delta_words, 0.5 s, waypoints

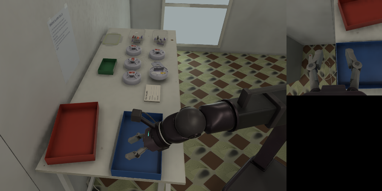R -34 503 350, -76 64 7, 9 0 100, 42. Camera 682, 0 66 76, 100 0 0

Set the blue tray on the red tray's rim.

R right 2 down 133 tipright 2
